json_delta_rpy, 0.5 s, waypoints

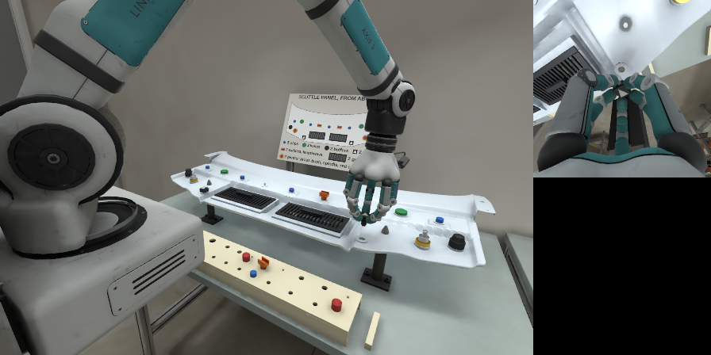R 501 -271 217, -7 4 -100, -99 -14 7, 26, tips 0 -24 146, 17 -6 146, 12 16 146, -12 16 146, -16 -5 146. Base. Camera -66 -357 485, 80 50 -33, 53 -85 1

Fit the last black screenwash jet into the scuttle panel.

{"arm": {"position": {"x": 4.8, "y": -1.2, "z": -4.6}, "rotation": {"roll": -0.6, "pitch": 0.9, "yaw": -7.9}, "grip": 0.08, "thumb": {"thumb_x": 0.0, "thumb_y": 13.0, "thumb_z": -6.1}, "index": {"index_x": -18.0, "index_y": 5.0, "index_z": -11.0}, "middle": {"middle_x": -7.0, "middle_y": -14.0, "middle_z": -8.0}, "ring": {"ring_x": 8.3, "ring_y": -14.9, "ring_z": -8.3}, "little": {"little_x": 16.4, "little_y": 5.1, "little_z": -9.8}}}
